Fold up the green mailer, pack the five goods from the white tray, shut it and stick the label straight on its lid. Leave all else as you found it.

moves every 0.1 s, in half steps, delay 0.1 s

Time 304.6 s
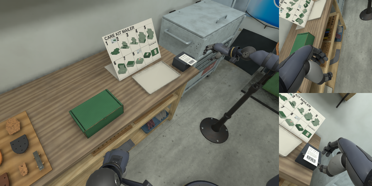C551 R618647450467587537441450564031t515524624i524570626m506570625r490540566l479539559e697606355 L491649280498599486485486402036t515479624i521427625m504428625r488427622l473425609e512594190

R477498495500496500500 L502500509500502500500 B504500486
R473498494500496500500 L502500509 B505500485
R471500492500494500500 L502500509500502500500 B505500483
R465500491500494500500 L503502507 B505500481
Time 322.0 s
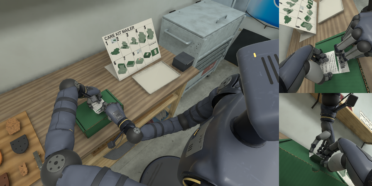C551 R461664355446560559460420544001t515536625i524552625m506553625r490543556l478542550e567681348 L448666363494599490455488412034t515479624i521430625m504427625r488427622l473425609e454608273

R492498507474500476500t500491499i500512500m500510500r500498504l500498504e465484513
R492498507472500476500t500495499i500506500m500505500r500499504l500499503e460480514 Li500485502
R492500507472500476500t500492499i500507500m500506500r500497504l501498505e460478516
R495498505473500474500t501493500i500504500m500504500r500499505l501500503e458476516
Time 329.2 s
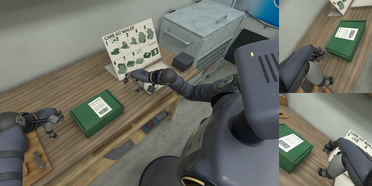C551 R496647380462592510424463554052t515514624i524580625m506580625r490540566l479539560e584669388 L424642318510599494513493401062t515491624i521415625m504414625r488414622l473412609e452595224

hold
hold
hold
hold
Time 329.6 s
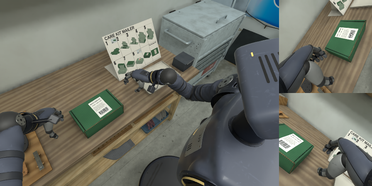C551 R496647380462592510424463554052t515514624i524580625m506580625r490540566l479539560e584669388 L424642318510599494513493401062t515491624i521415625m504414625r488414622l473412609e452595224

done
